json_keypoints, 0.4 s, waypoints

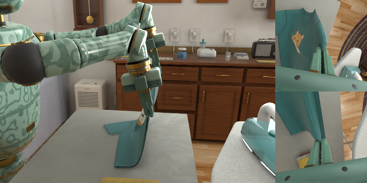R 628 -136 199, 22 -1 -98, 98 2 22, 4. L 638 151 271, 28 1 -96, 96 4 28, 4. Base. Camera 675 -825 487, -11 94 -31, 99 12 0
{"right": {"points": [601.4, -134.2, 316.3, 616.0, -135.9, 196.6, 639.2, -135.4, 201.8]}, "left": {"points": [604.5, 149.9, 386.6, 649.5, 151.5, 274.8, 627.0, 150.5, 268.1]}, "base": [0.0, 0.0, 0.000]}

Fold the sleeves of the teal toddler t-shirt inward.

{"right": {"points": [595.4, -133.9, 374.9, 625.4, -135.2, 258.2, 646.0, -135.1, 265.5]}, "left": {"points": [592.7, 149.8, 445.1, 652.4, 151.0, 340.4, 632.3, 150.4, 331.2]}, "base": [0.2, -0.3, 0.000]}
